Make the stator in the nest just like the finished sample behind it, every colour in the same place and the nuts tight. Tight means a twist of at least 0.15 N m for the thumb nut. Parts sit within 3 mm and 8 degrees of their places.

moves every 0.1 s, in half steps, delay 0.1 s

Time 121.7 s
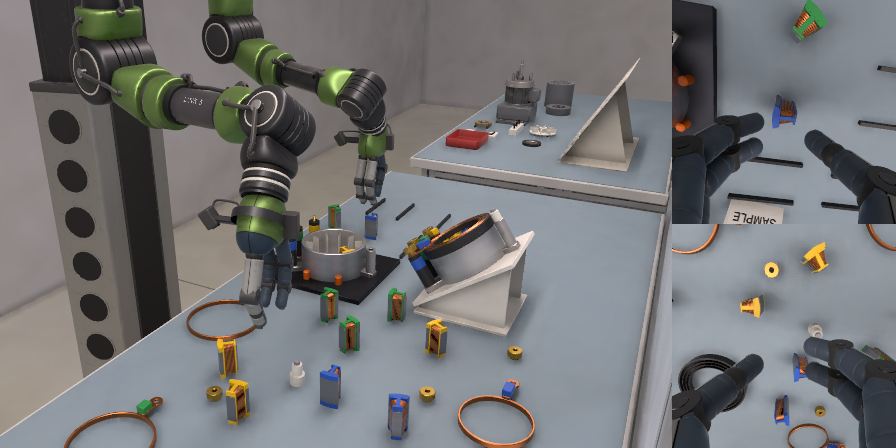C522 R483603430500600499523501597033t500474645i512525646m488525646e418539499 L523615571500600500540500591033t500526646i512475647m488475647e447539604

L501516502500502500500
L501534502
L501552502
L500558503
L498550501
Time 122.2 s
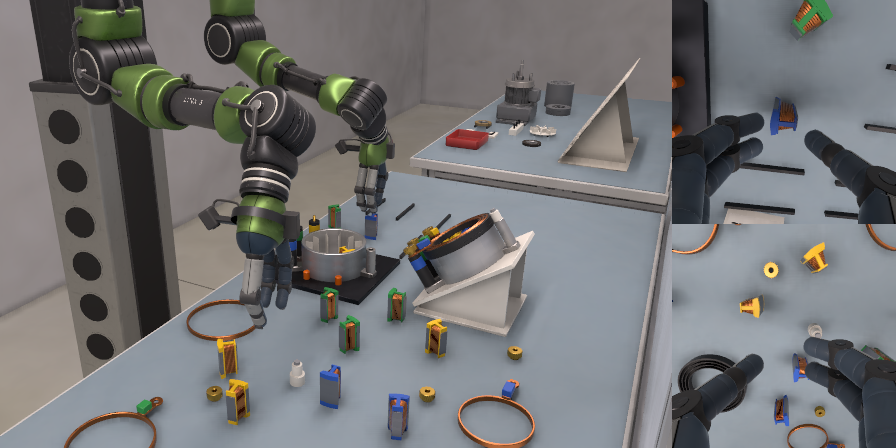C522 R483603430500600499523500597033t500474645i512525646m488525646e418539499 L523621571500600500541500591033t500526646i512475647m488475647e448539603

L498534501
L498518501
hold
hold
Lt500496500i500504500m500504500
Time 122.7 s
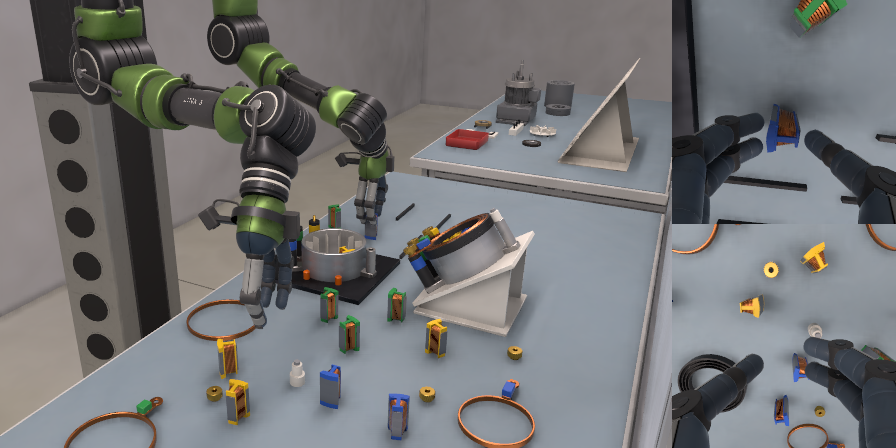C522 R483603430500600499523500597033t500474645i512525646m488525646e418539499 L523627572500600500541500591033t500526646i512475647m488475647e450539602

Lt500495500i500505500m500505500
Lt500495500i500505500m500505500
Lt500495500i500505500m500505500
Lt500498500i500505500m500505500
Lt500496499i500503499m500503499
Lt500488495i500508497m500508497
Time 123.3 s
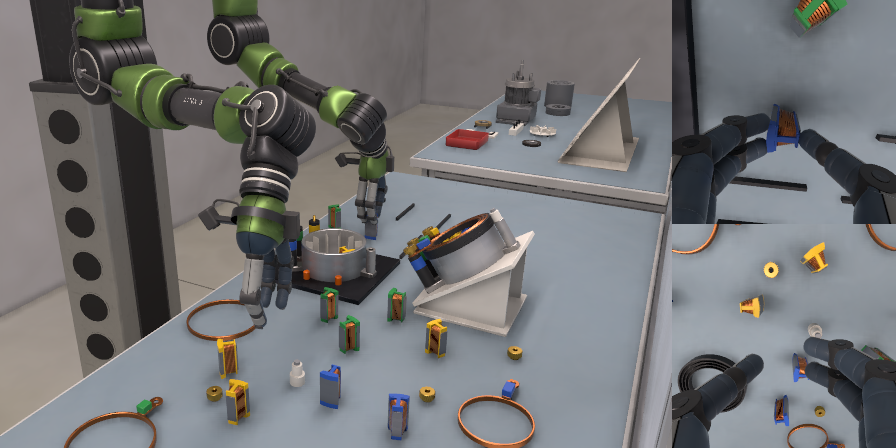C522 R483603430500600499523500597033t500474645i512525646m488525646e418539499 L523627572500600500541500591023t500521646i512481647m488481647e450539602

Lt500480491i500514494m500514494
Lt500479491i500516494m500516494
Li500517494m500517494
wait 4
L498496501
hold
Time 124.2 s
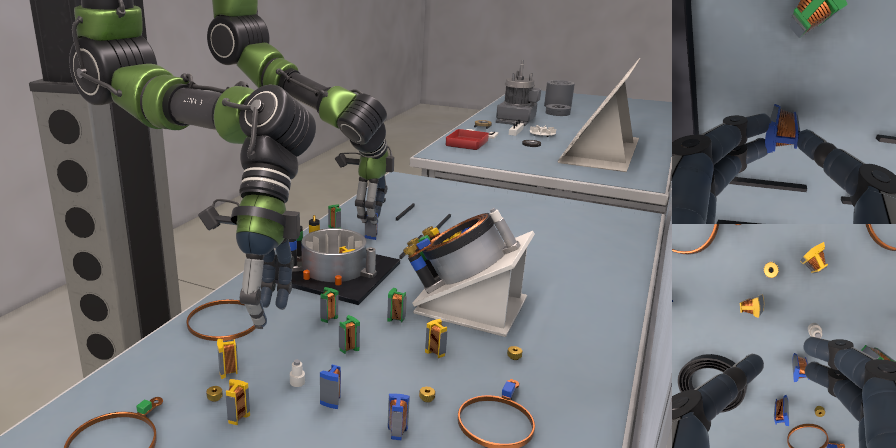C522 R483603430500600499523500597033t500474645i512525646m488525646e418539499 L523627572500600500541500591020t500519644i512481646m488481646e450539602

hold
hold
L498494501
L498488501
L497476500
L496464498500502500500
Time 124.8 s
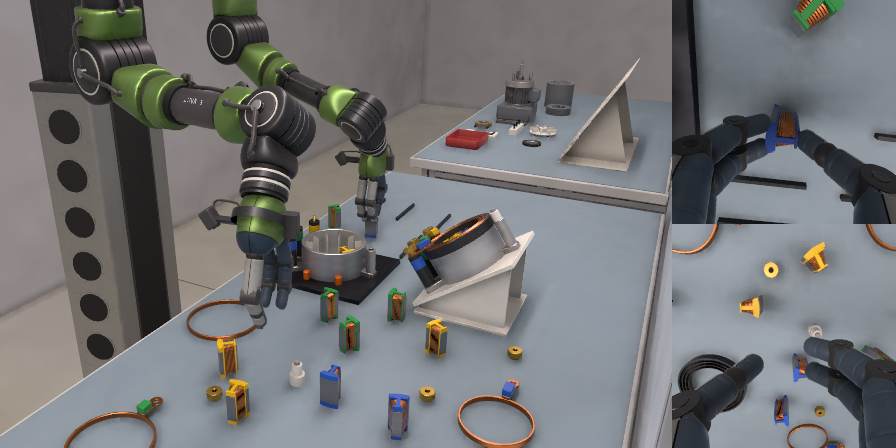C522 R483603430500600499523500597033t500474645i512525646m488525646e418539499 L523626572500600500541500591020t500519644i512481646m488481646e450539602

L492450486500506500500
L483440470500512500500
L467434442500520500500
L452430418501530502500
L440430397501536502500
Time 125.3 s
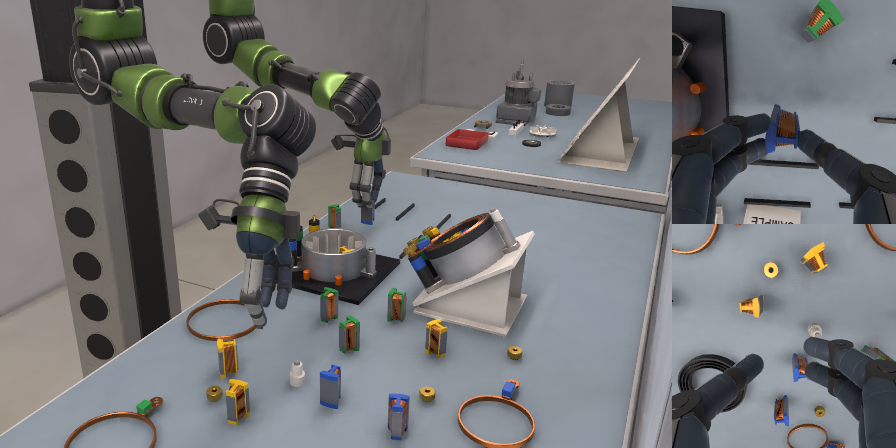C522 R483603430500600499523501597033t500474645i512525646m488525646e418539499 L520615566500600500548499588020t500519644i512481646m488481646e448539604

L432434386501540502500
L426444378498542501500
L421458376498544501500
L419476376497542502500
L418494381497540502500
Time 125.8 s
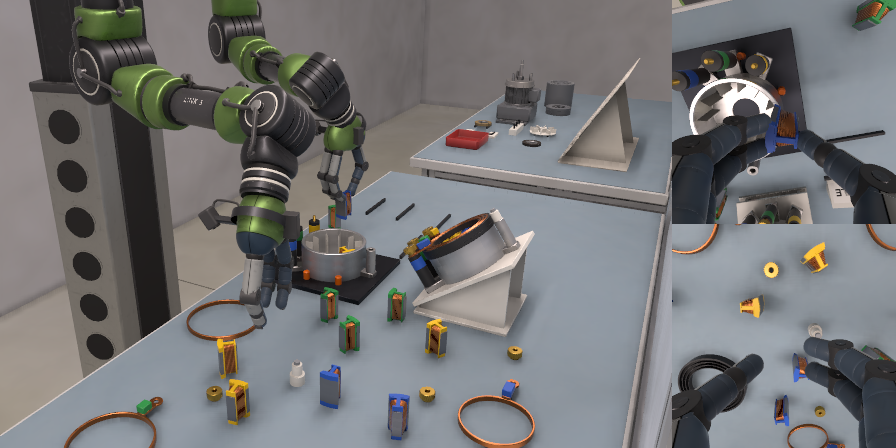C522 R483603430500600499523501597033t500474645i512525646m488525646e418539499 L506604542501600501571499570020t500519644i512481646m488481646e449539603

L427510399497534502500
L442522421498528501500
L461524452
L480520475
L491512492497504500500
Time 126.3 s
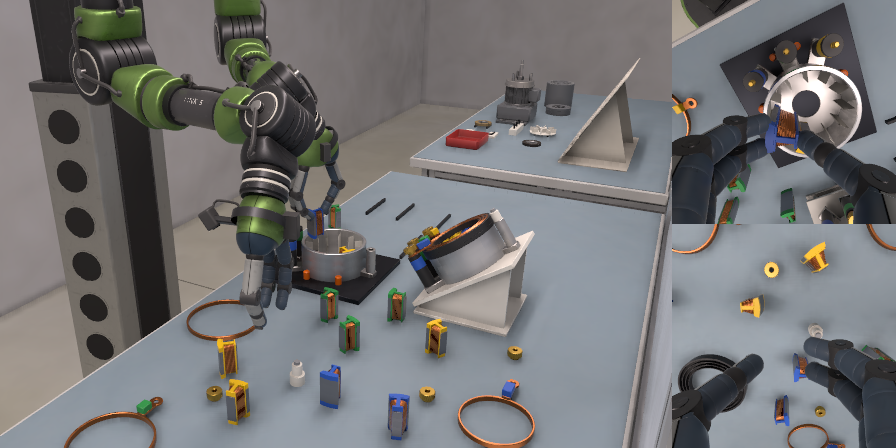C522 R483603429500600500523500597033t500474645i512525646m488525646e418539499 L494606524500600501584500555020t500519644i512481646m488481646e452539596

hold
hold
hold
L498498501498500501500
L500502500498498504500
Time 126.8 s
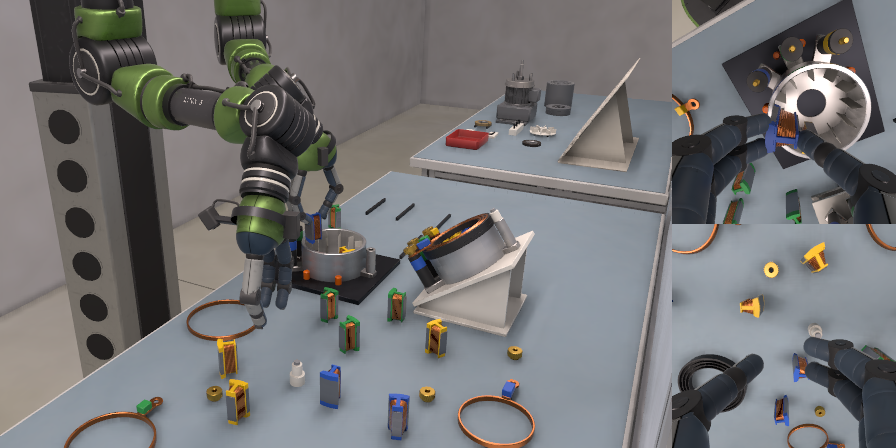C522 R483603430500600499523500597033t500474645i512525646m488525646e418539499 L494608523500600500584500554020t500519644i512481646m488481646e452539595

L501506502498498507500
L501510502
L500512503
L500514503
L498514501
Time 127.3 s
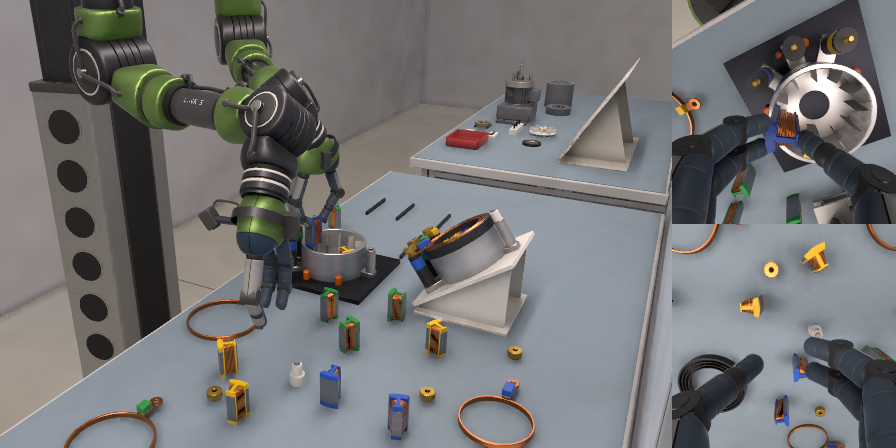C522 R483603430500600500523500597033t500474645i512525646m488525646e418539499 L494610523497600499584503554020t500519644i512481646m488481646e453539595

L498514501
L498512501
L498512501
L498512501t500482493i500517493m500517493
L498514501
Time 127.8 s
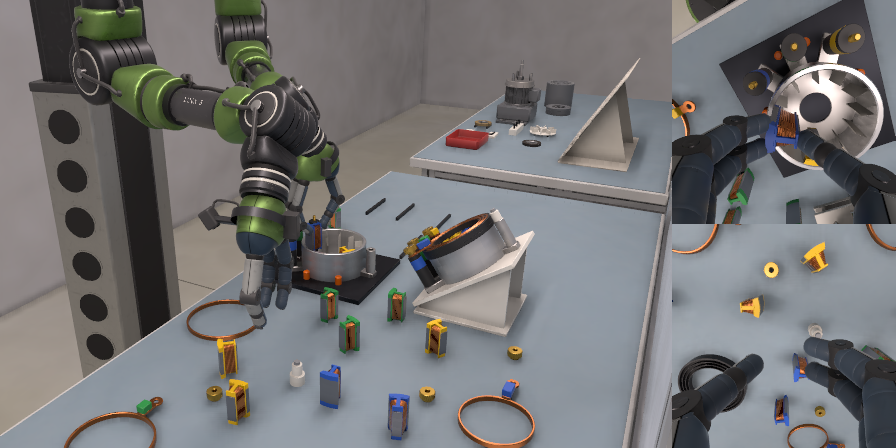C522 R483603430500600500523500597033t500474645i512525646m488525646e418539499 L494613523497600499584503554020t500519644i512481646m488481646e453539594

L498514501
L498514501
L498512501
L498512501
L497512502
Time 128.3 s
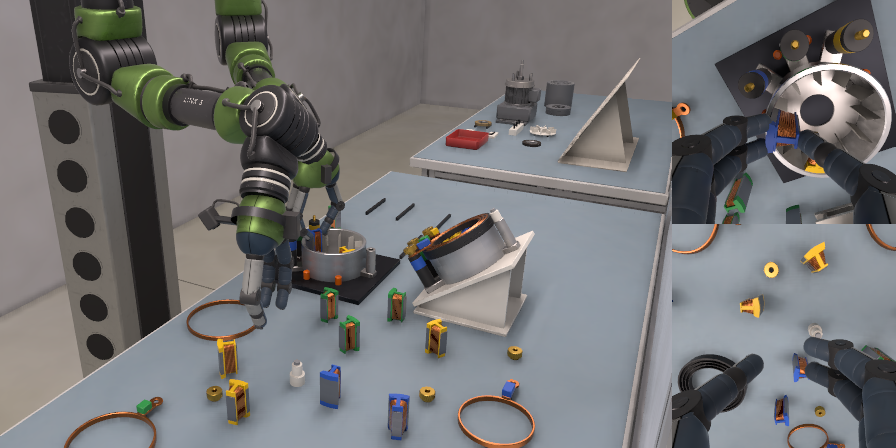C522 R483603430500600499523500597033t500474645i512525646m488525646e418539499 L494616523497600499584503554020t500519645i512482646m488482646e453539593

L497514502
L497514502
L498514501
L498512501
hold
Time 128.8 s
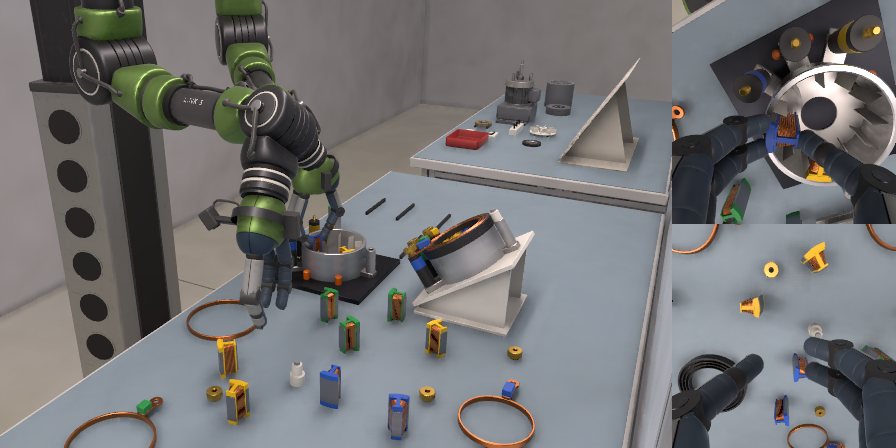C522 R483603430500600499523500597033t500474645i512525646m488525646e418539499 L494619523497600499584503554020t500519645i512482646m488482646e453538593

hold
hold
L497500502t500484494i500515494m500514494
Lt500493498i500506498m500506498
Lt500501500i500499500m500499500
Lt500502500i500498500m500498500
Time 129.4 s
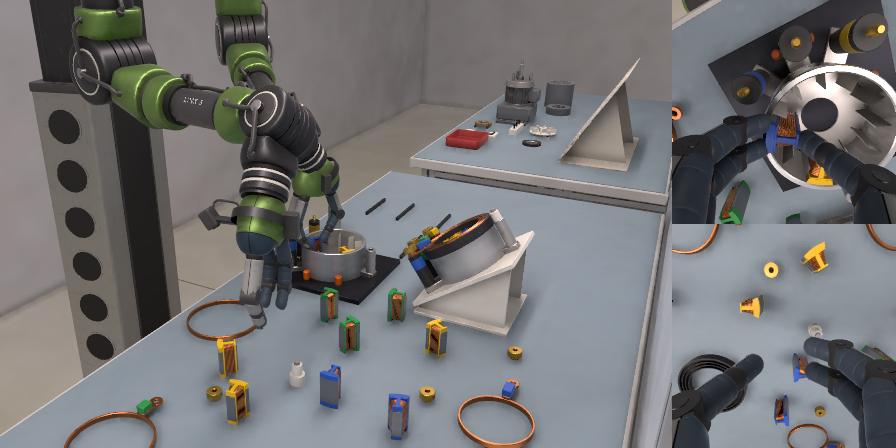C522 R483603430500600500523500597033t500474645i512525646m488525646e418539499 L494620523497600499584503554021t500519645i512481646m488481646e453538592

Lt500503500i500497500m500497500
hold
Li500498500m500498500
Lt500501500i500498500m500498500
Lt500501500
R500500510502502499500 L498496501
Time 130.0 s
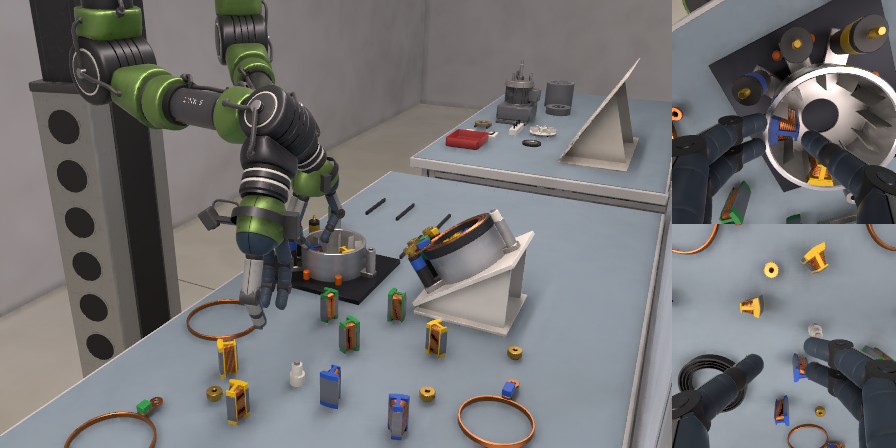C522 R483603430500600500523500597033t500474645i512525646m488525646e418539499 L494620523497600499584503554029t500523645i512477646m488477646e453538592

R503502520503504498500 L498494501
R513508548509508495500 L500486503500498500500
R523514577512512493500 L500480503t500502500i500498500m500498500
R532522607518518491500 L502474509499488498500
R539526625523520490500 L504474515496476498500
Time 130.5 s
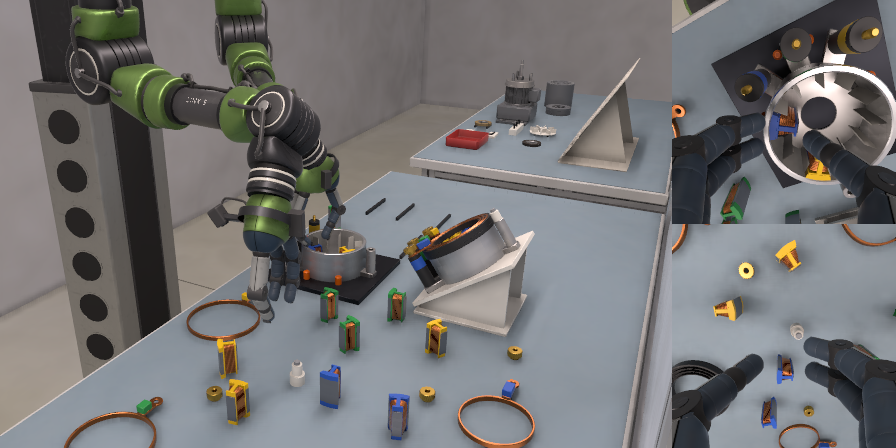C522 R485605438503600504528495596033t500474645i512525646m488524646e417538500 L494618523497600499583503555032t500525645i512476647m488476646e453538593

R540528637524522488500 L510476525492456496500
R542528643525524490500 L515482534489436493500
R542530643527524492500 L519488543485422491500
R543530640528524490500 L521492549485414491500
R537532627525520493500 L521496552485410491500
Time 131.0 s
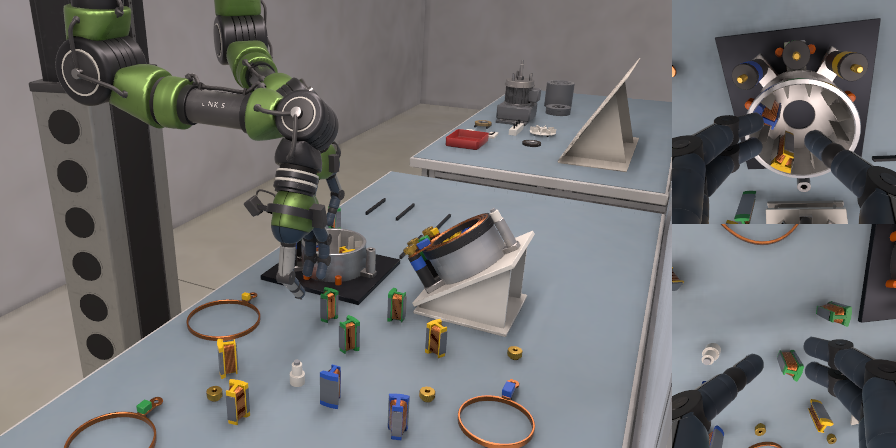C522 R495611466512597519542478588033t500474645i512525646m488525646e414538498 L497614529503600491557506582034t500526645i512475647m488475646e452539596

R531532606522516493500 L521496552485410491500
R521528575516512495500 L520500553487408490500
R512520544 L520500553485408491500
R505512522 L517504553487408493500
L513504551487408493500
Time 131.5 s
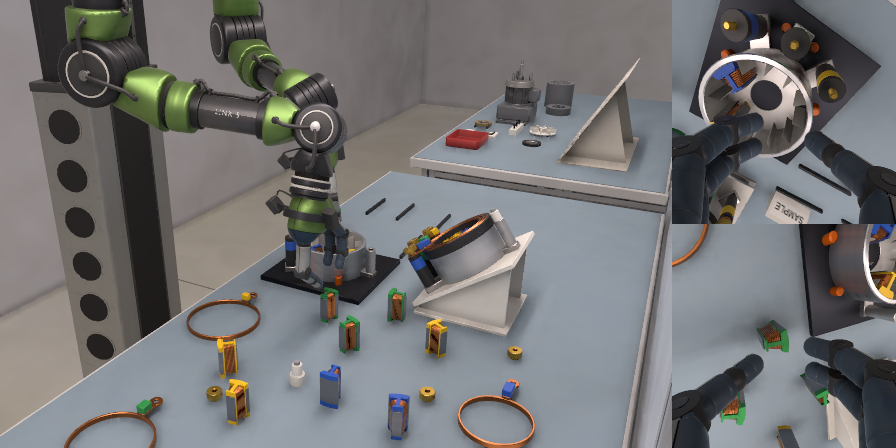C522 R500617484518594529549466581033t500474645i512525646m488525646e416538496 L502614539517598487496514599034t500526645i512475647m488475646e450539601

L510506548487408493500
L506506546487408493500
L503506546488408494500
L501504543489408496500
L498504542489408496500
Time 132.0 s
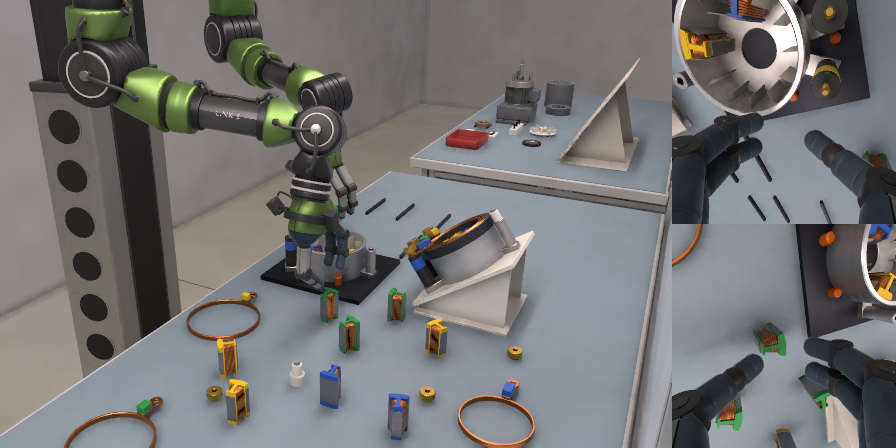C522 R500617484518594529549466580033t500474645i512525646m488525646e416538496 L504615549528596492438525574034t500526645i512475647m488475646e447539606

L498504542491408495500
L498502540491408495500
L497502541492408496500
L497502538492406496500
L497500538493406495500
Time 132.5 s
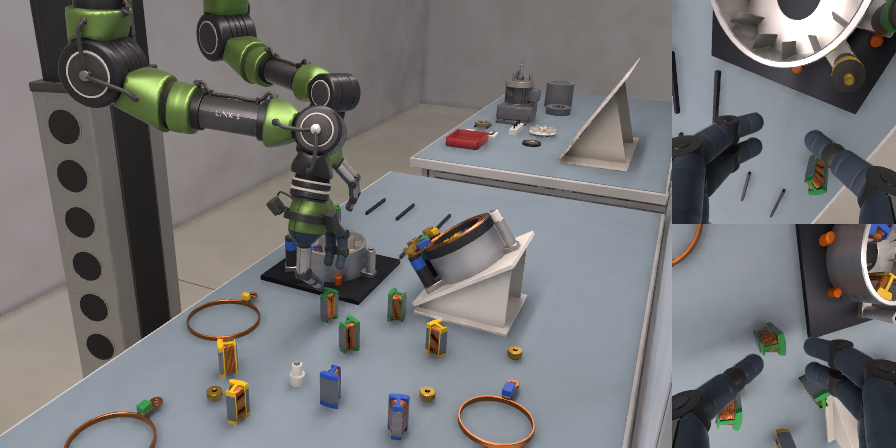C522 R500617484518594529549465580033t500474645i512525646m488525646e416538496 L504616558532595506407530519034t500526645i512475647m488475646e443538609

L497500538495406494500
L497498538495408494500
L497498538496408495500
L497498538496408495500
L497498535496406495500
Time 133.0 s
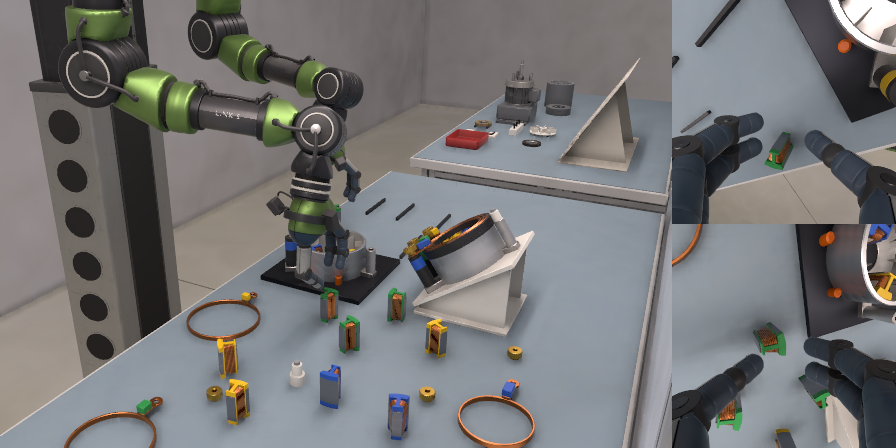C522 R500617484518594529549465580033t500474645i512525646m488525646e416538496 L504616566526594523416533457034t500526645i512475647m488475646e438538611

L497498535498406494500
L497498535498406494500
L499498537499408493500
L497498538499408493500
L497498538501408494500
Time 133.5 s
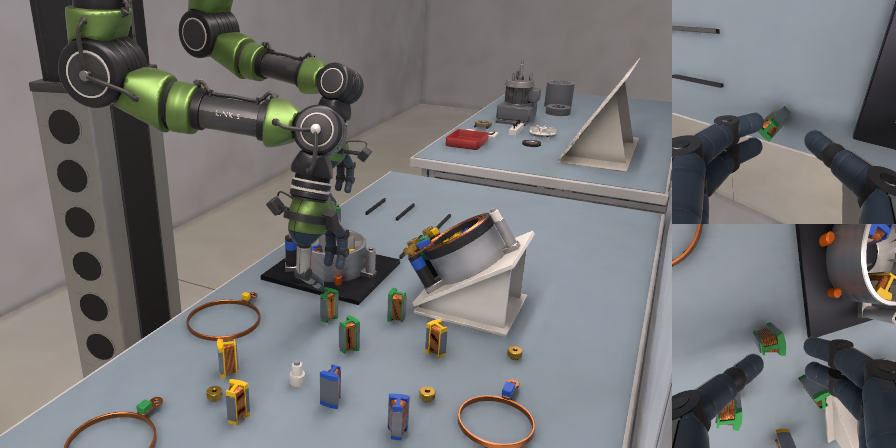C522 R500617484518594529549466580033t500474645i512525646m488525646e416538496 L504615573510594534462535414034t500526645i512475647m488475646e433537612

L499498537499408496500
L499500537499410496500
L498504532501418494500
L497510528501430494500
L498512520500452497500
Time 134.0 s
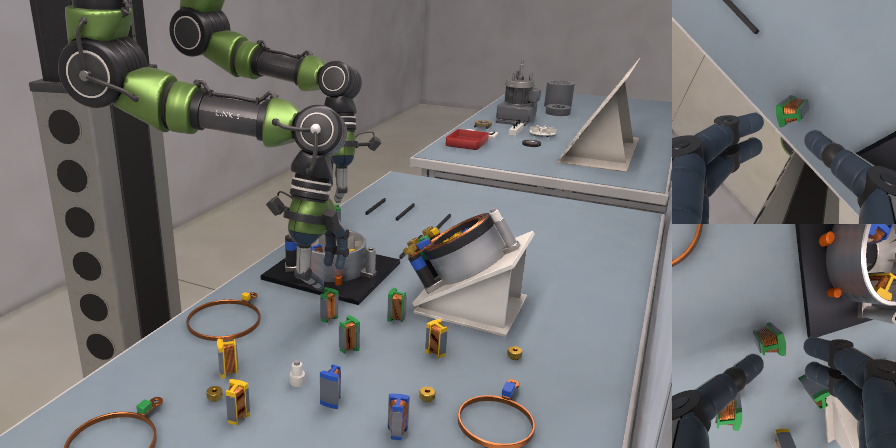C522 R500617484518594529549466580033t500474645i512525646m488525646e416538496 L503616581490594533522535409034t500526645i512475647m488475646e428536611

L499512511500472497500
L499508506
L500504503502494499500
hold
hold
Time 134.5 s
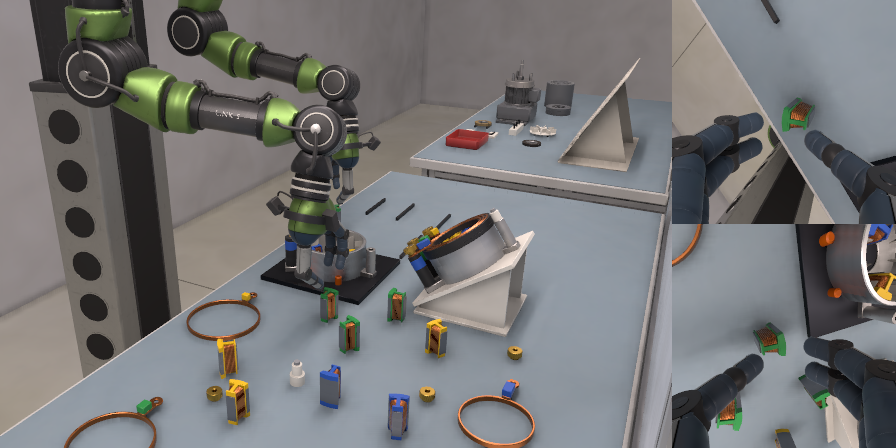C522 R500617484518594529549466580033t500474645i512525646m488525646e416538496 L503618583486594532538535414034t500526645i512475647m488475646e427536611

hold
R500516500
R502534499
R502552499501500502500
R500558500
R498548501
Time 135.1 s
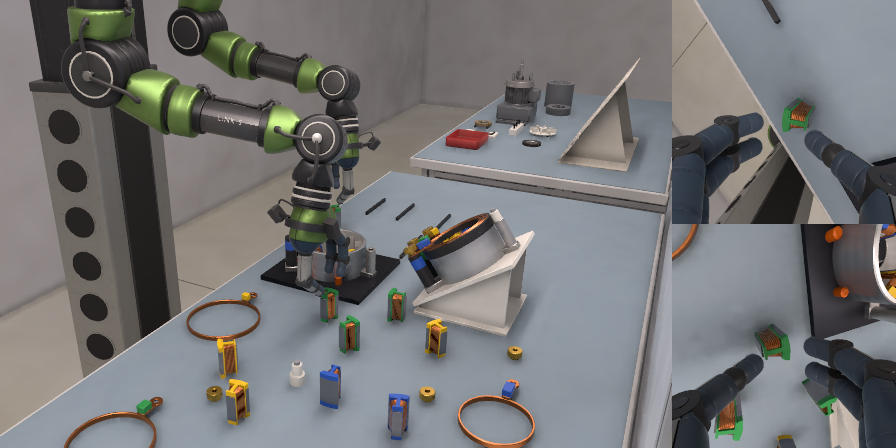C522 R501622484518594530549465580033t500474645i512525646m488525646e418539495 L503618583486594532538535414034t500526645i512475647m488475646e427536611

R498534501
R498518501
hold
hold
Rt500504500i500497500m500497500
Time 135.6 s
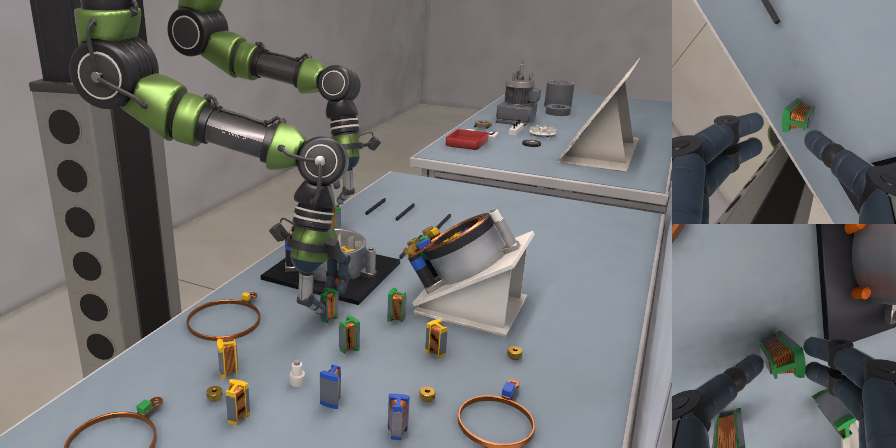C522 R501629484517594530549465580033t500474645i512525646m488525646e420539495 L503618583486594532538535414034t500526645i512475647m488475646e427536611

Ri500496500m500496500
Rt500504500i500496500
Rt500504500i500496500m500496500
Rt500499500i500496500m500496500
Rt500503499i500498500m500498500
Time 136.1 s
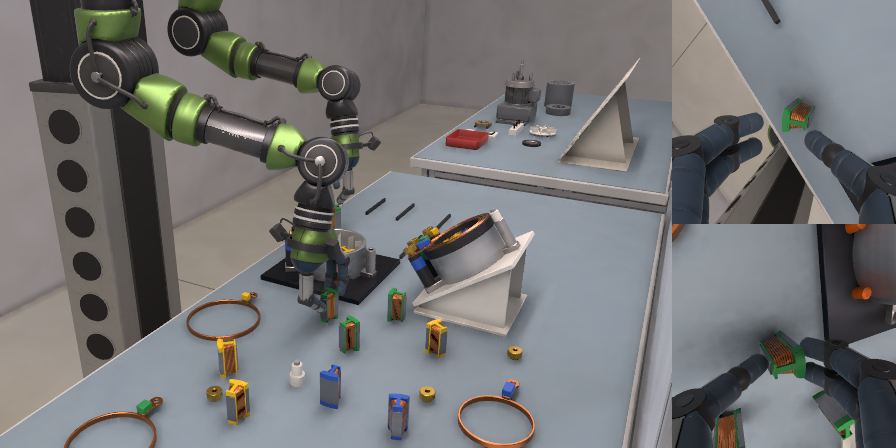C522 R501629484517594530549465580026t500478646i512521647m488521646e420539495 L503618583486594532538535414034t500526645i512475647m488475646e427536611

Rt500512496i500492498m500493498
Rt500520492i500487495m500487495
Rt500521491i500485494m500485494
Rt500520492i500483494m500484494
Ri500484494
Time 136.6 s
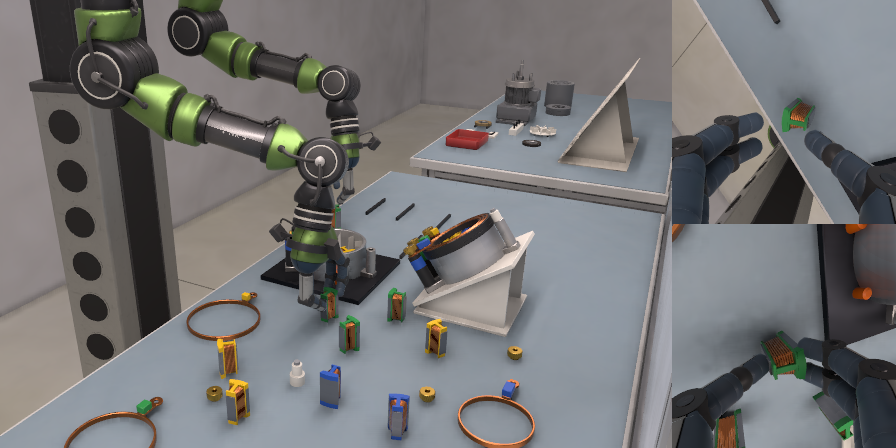C522 R501629484517594530549465580022t500480644i512519646m488519646e420539495 L503618583486594532538535414034t500526645i512475647m488475646e427536611

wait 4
R499498498
hold
hold
R497498500
hold
hold
R498494501
R498488501
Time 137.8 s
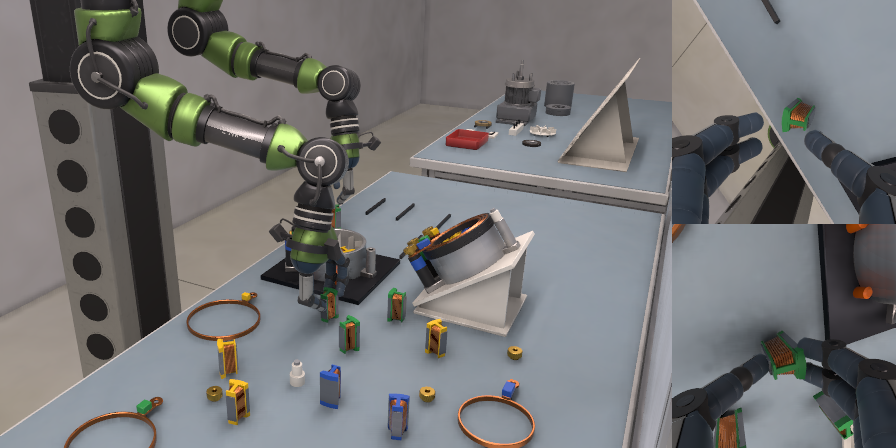C522 R501629484517594530549465580022t500480644i512519646m488519646e420539495 L503618583486594532538535414034t500526645i512475647m488475646e427536611

R498476501
R497464502500498500500
R497452510500490500500
R496446521499478498500
R496444539497458500500
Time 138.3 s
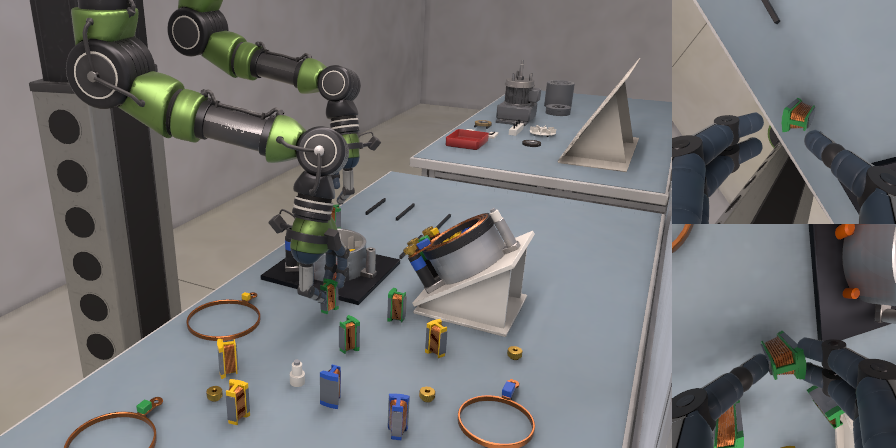C522 R501624484517594530548466581022t500480644i512519646m488519646e418539495 L503618583486594532538535414034t500526645i512475647m488475646e427536611

R494446556498442501500
R491450572498428501500
R490450577498420501500
R489452583500416500500
R489454583500414500500
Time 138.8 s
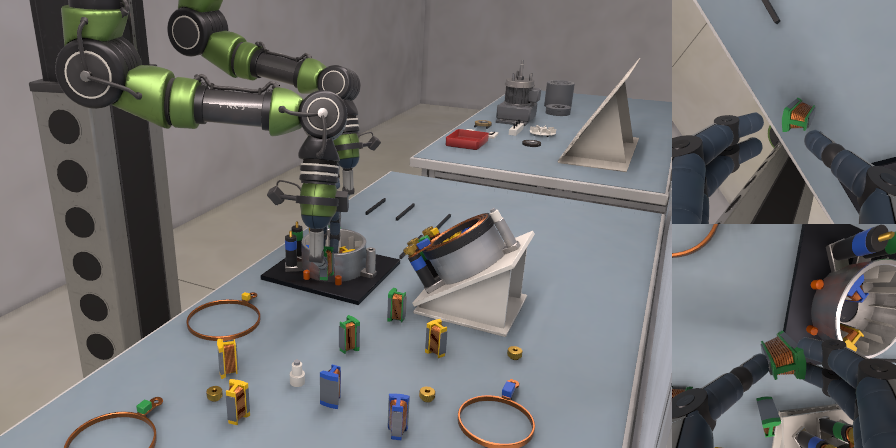C522 R499613496504594533512467594022t500480644i512519646m488519646e415538494 L503618583486594532538535414034t500526645i512475647m488475646e427536611

R487460587500414500500
R487466590501414502500
R487476592501414502500
R486486595503414500500
R488496597503416500500
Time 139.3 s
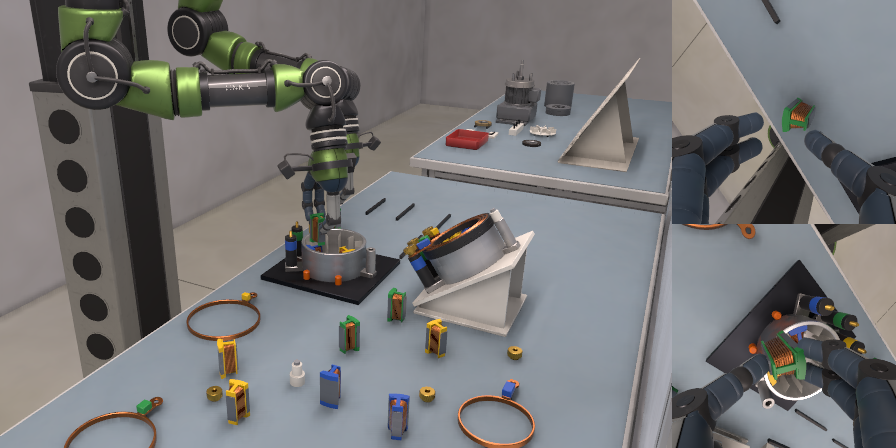C522 R497606514484595528456468584022t500480644i512519646m488519646e415538492 L503618583486594532538535414034t500526645i512475647m488475646e427536611

R487504592504420499500
R488516578503434500500
R489524560503448500500
R494524538503468500500
R495518519
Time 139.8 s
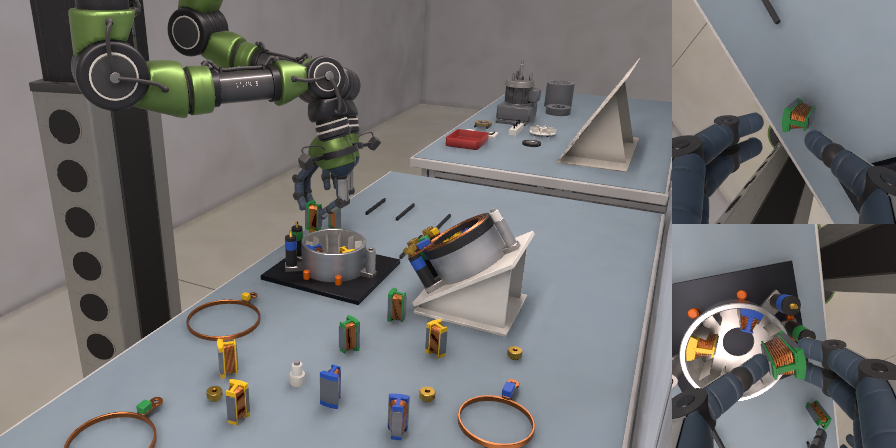C522 R494607531471594516420467550022t500480644i512519646m488519646e420539492 L503618583486594532538535414034t500526645i512475647m488475646e427536611

hold
R498504501502498499500
hold
hold
hold
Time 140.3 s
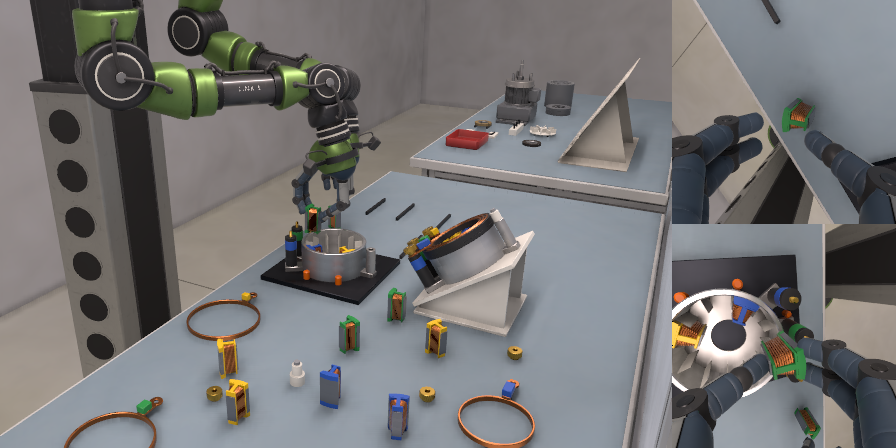C522 R494610533470594516416466543022t500480644i512519646m488519646e421539492 L503618583486594532538535414034t500526645i512475647m488475646e427536611

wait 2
R498500501499500498500
R498502501495502497500
R498506501493502495500
R498510501
R498512501
R498514501
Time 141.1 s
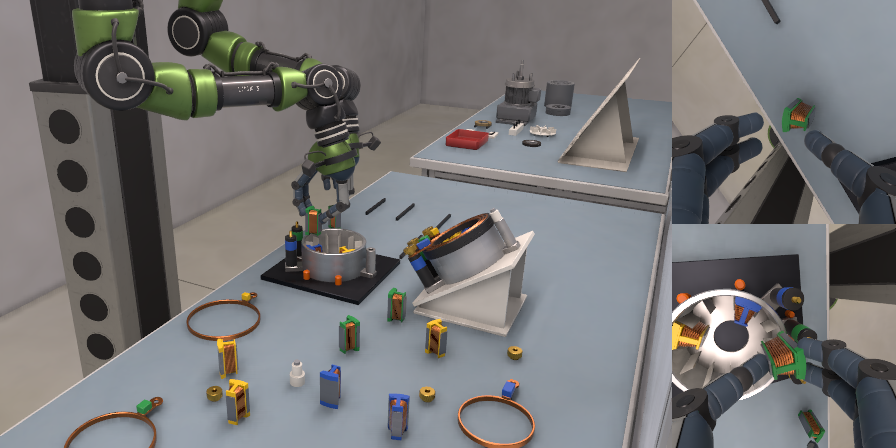C522 R494611533472595513416469545022t500480644i512519646m488519646e421539492 L503618583486594532538535414034t500526645i512475647m488475646e427536611

R500514500
R499514498
R497514500
R498512501
R498512501
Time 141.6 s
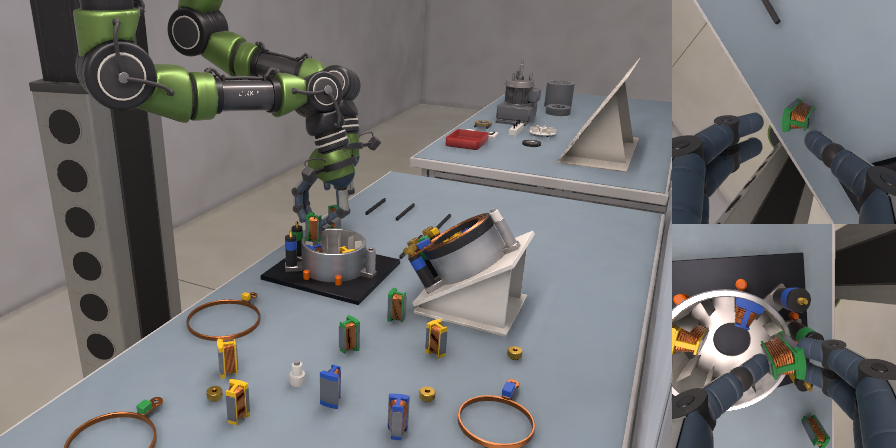C522 R494614533472595513416469545022t500480644i512519646m488519646e421539492 L503618583486594532538535414034t500526645i512475647m488475646e427536611

R497514500
R497514500
R497514500
R497514500
R497514500
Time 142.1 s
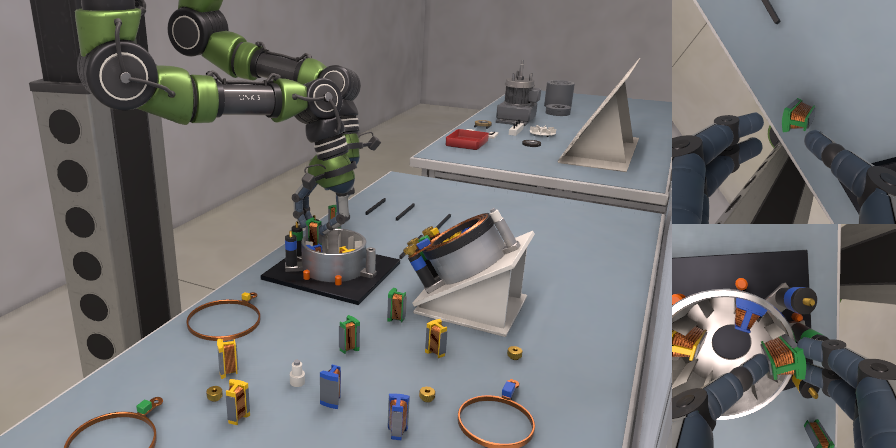C522 R494617533472595513416469545022t500480644i512519646m488519646e422539492 L503618583486594532538535414034t500526645i512475647m488475646e427536611

R499512498
R499512498
R497514500
R497512500
hold
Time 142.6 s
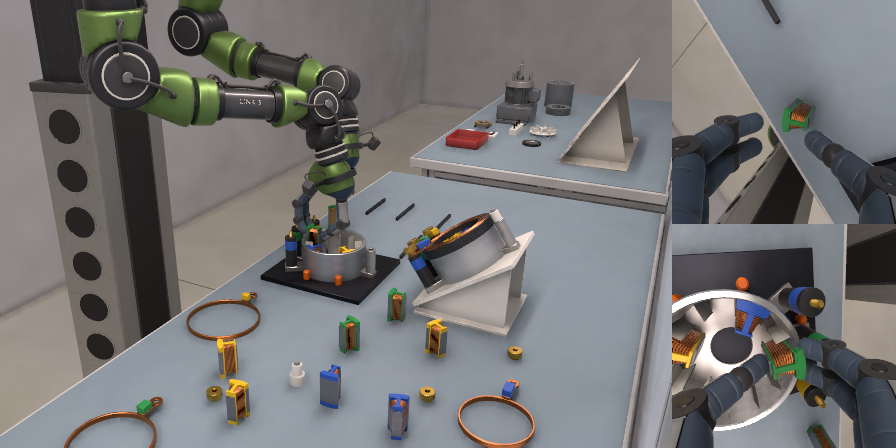C522 R494620533472595513416469545022t500480644i512519646m488519646e422539493 L503618583486594532538535414034t500526645i512475647m488475646e427536611

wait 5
R497500500
hold
hold
R497500500t500511497i500491497m500491497 L497516500499496498500
Rt500501500i500499500m500499500 L494534499499494498500
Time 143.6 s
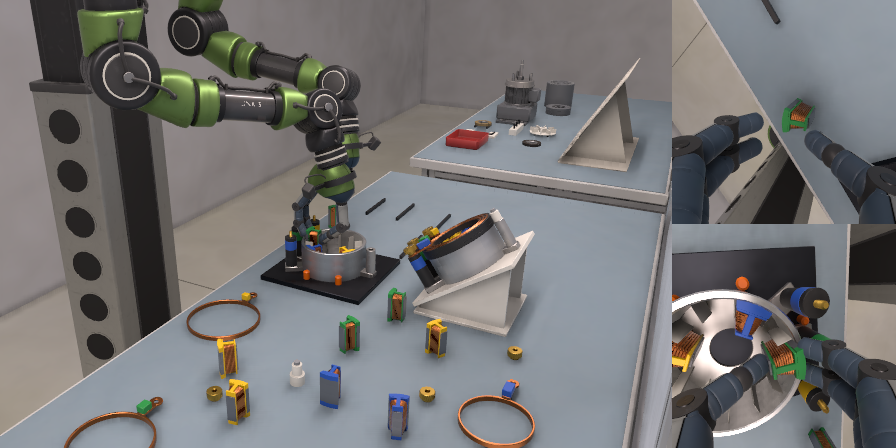C522 R494622533472595513416469545022t500480644i512519646m488519646e423539493 L503618583486594532538535414034t500526645i512475647m488475646e427536611

Rt500499500i500501500m500501500 L494550499499494498500
Rt500499499i500502500m500502500 L497554500
L497546500
L497532500
L497518500
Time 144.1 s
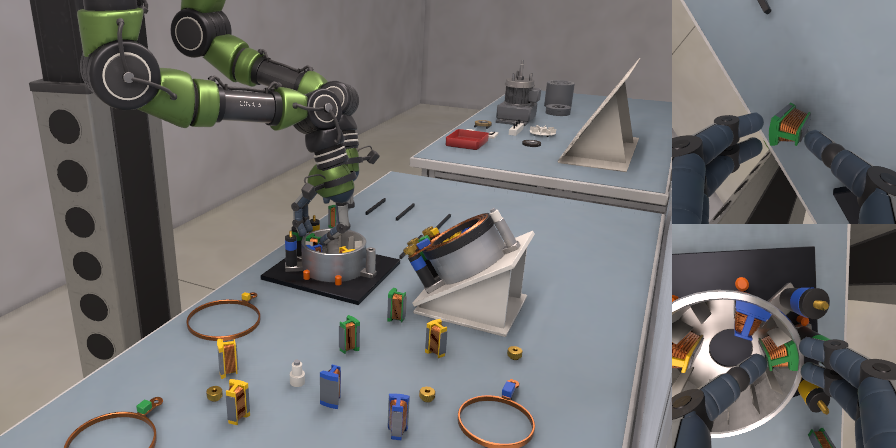C522 R494622533472595513416469545027t500477645i512521646m488521646e423539493 L503627583485594531541534415034t500526645i512475647m488475646e430536610

hold
hold
Lt500497500i500504500m500504500
Lt500496500i500505500m500505500
Li500505500
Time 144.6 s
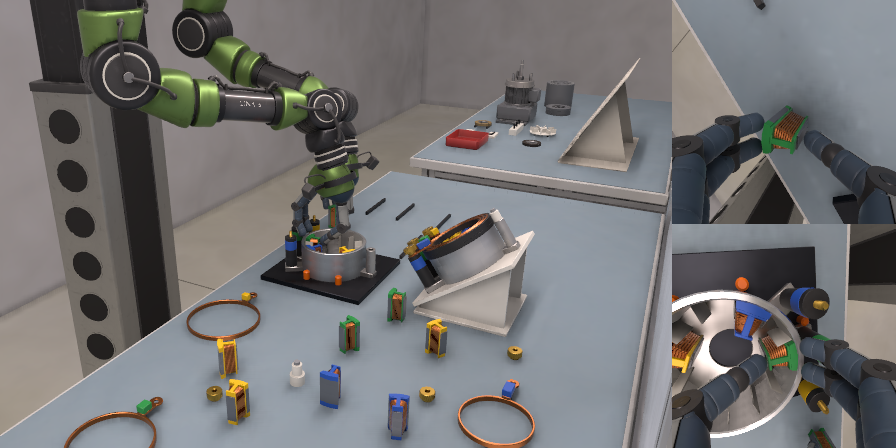C522 R494622533472595513416469545027t500477644i512521646m488521646e423539493 L503629583485594531541534415031t500525645i512476647m488476646e430536610

Lt500496500i500505500m500505500
Rt500501500 Lt500501500i500500499m500505500
Lt500497499i500503499m500503499
Lt500489496i500509497m500508497
Lt500480492i500515495m500513495
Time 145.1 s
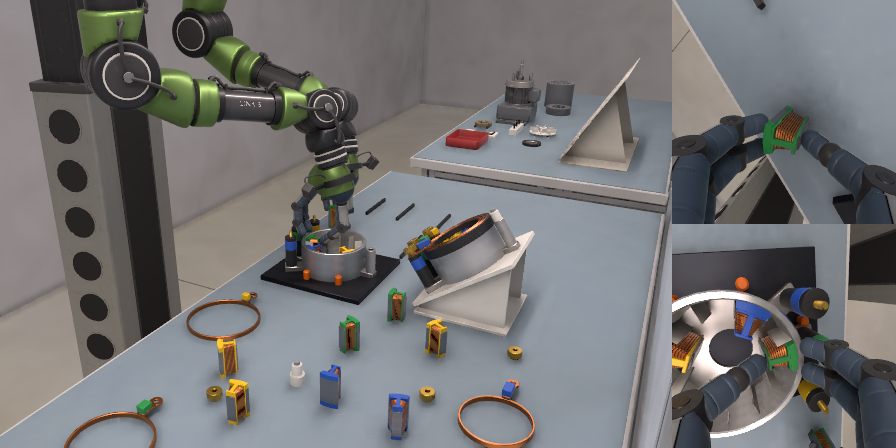C522 R494622533472595513416469545027t500477644i512521646m488521646e423539493 L503629583486594531541534415025t500523645i512479646m488481647e430536610

Lt500479492i500516495m500514495
Lm500515495
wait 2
R497498500 L498494501
R497494500 L500488500
R499486498 L500474500
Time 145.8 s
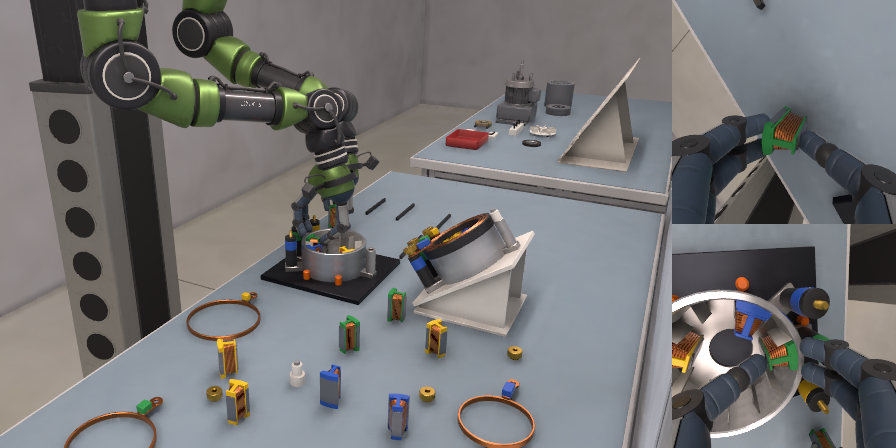C522 R494622533472595513416469545027t500477644i512521646m488521646e423539493 L503629583485594531541534415022t500520644i512481646m488481646e430536610

R496480495t500499500i500502500m500502500 L500462497500502500500
R495476481499506498500 L500454490498510501500
R492476461498514497500t500498500i500502500m500502500 L503450478498524501500
R484480426496526495500i500502500m500502500 L506452459498544501500
R479488394496538495500t500498501 L511456443498562501500
